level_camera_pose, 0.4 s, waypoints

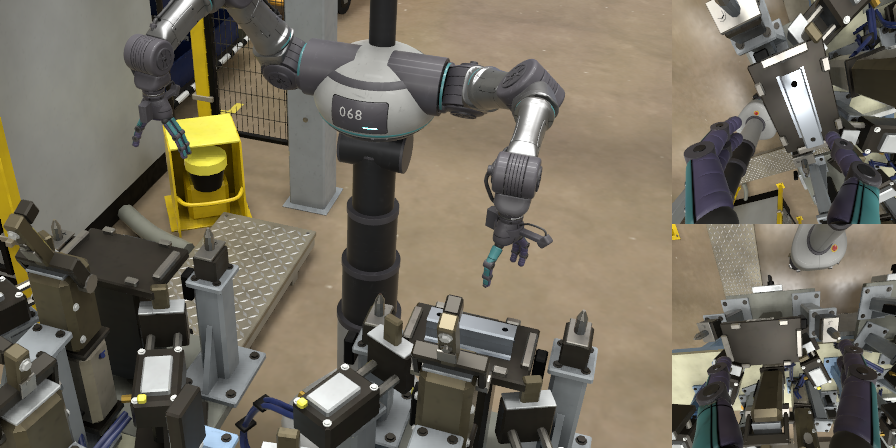R -302 749 1305, 0 100 0, 94 0 -33, 83, tips 0 -50 96, 8 49 97, -8 49 97. L 263 814 1043, 0 100 0, -71 0 -70, 68, tips 0 40 96, 8 -39 97, -8 -39 97. Camera 1931, 0 57 82, 100 -1 0
R424687576500600500594500467083t500500500i500500500m500500500 L566703511500600500429500430068t500500500i500500500m500500500

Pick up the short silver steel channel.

L564713505500600500467500406068
